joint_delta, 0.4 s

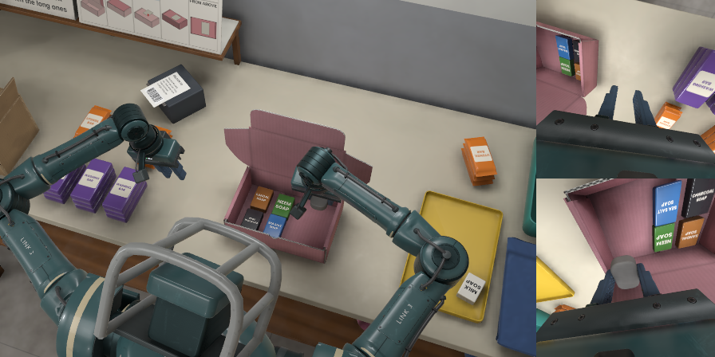R joints 97 26 -88 95 82 -89 69, 516 -77 112, 27 -1 -96, 1 100 0, 39. L joints 103 64 -88 107 104 -86 45, 454 257 149, 14 -24 -96, 2 97 -24, 28. Torso joints 255. Base. Camera -224 -235 1305, 52 20 -83, 32 -95 -3

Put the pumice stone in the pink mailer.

R487450496470484507524495 L500500500500500500499500
